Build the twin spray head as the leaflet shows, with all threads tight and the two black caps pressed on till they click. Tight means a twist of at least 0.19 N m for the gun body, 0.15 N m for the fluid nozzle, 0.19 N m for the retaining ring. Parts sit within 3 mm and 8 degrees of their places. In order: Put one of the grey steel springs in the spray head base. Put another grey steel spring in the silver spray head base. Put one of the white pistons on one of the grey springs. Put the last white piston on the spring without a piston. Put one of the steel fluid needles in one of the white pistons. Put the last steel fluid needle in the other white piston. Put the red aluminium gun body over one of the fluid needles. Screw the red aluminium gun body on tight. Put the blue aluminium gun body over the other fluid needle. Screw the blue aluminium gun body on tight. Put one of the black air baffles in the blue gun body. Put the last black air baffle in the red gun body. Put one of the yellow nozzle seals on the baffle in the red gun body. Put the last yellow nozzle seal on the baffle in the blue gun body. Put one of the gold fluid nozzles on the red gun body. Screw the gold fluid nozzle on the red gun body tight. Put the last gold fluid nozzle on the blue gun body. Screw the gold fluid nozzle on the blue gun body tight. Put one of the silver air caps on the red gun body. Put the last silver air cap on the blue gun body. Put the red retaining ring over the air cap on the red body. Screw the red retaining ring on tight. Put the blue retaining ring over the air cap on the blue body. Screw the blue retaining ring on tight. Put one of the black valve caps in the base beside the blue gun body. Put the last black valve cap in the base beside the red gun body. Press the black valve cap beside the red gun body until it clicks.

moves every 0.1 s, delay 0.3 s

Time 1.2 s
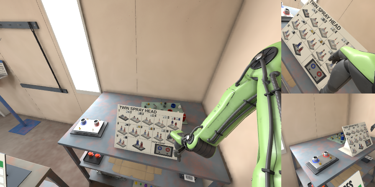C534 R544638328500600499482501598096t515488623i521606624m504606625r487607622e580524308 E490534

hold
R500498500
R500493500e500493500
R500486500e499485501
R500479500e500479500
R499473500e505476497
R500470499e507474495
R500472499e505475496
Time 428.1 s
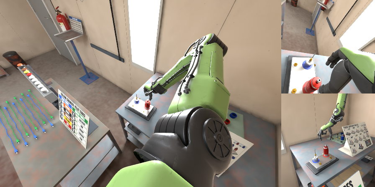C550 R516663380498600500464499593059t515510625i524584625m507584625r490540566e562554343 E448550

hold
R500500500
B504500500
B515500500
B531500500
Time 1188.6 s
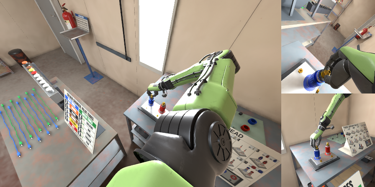C550 R523667383503600508413498549004t513538621i523559623m505556622r490540562e575562334 E448550

R496502500495514502500t507519493i497488497m501497500
R496501500496514501500t507515495i498490497m501500501r500501498
R494502499497515500500t506512497i497490498m501502502
R494503497499515499500t506507499i498493498m500502502r500501499
R495502495500515499500t506505500i498495499m500501501r500502499
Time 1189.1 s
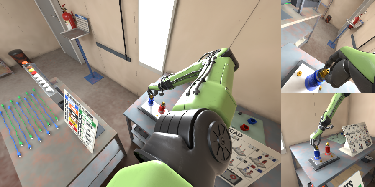C550 R523666384501600501426500567000t511540621i525561625m505550620r490541557e573561336 E448550

R498501495500515500500t508500501i500499500m500500501
R499500495499515502500t509492503i500503501m501504501r500500502
R499500495498514504500r500498505
R499499497498514502500r500498506
R499500499499515498500t504502500i500499500r500498505
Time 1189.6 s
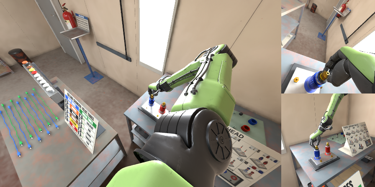C550 R524667383501600500446501584000t506541622i523557625m506556625r490543556e572559337 E448550

R498500500500515497500t501504500i500498500m500497500r500499504
R499501500500515500500t501502500i500499500m500499500
R501501500500515503500
R502501499499514506500
R501501500499511506500
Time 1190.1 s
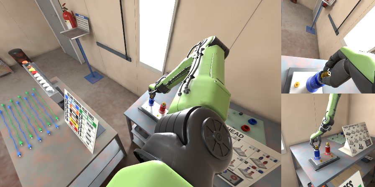C550 R524666383500600498467502595013t515532625i524560626m506560625r490540563e564554342 E448550

R501501500
hold
Rr500500501
hold
hold
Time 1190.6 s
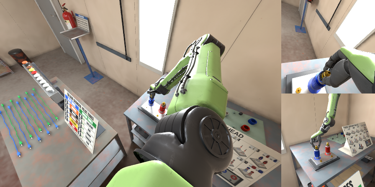C550 R523666383492600498487501599014t515532625i524561626m506561626r490540564e561553343 E448550

Rt500502499i500500499m500500499
Rt500497500i500504500m500504500
Rt500492500i500509500m500509500r500500501
Rt500490500i499510500m500510500
hold
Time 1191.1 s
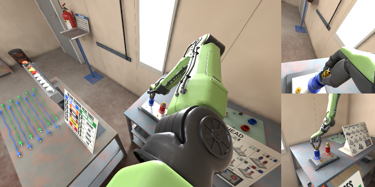C550 R524666383492600498487501599014t515532625i524561625m506561625r490540565e561553343 E448550

Ri500503500
hold
hold
R499499500500497498500
R499499500501492495500
R499500500501487494500
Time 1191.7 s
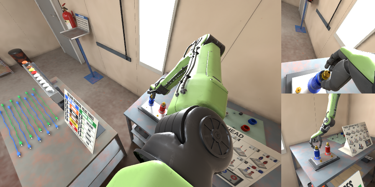C550 R524666383492600498487501599034t514522625i524571625m506572625r490540566e561553343 E448550

R498500500500486495500
R500500500499486498500
R500499500500485501500
R500500500501485503500
R500500499502486501500
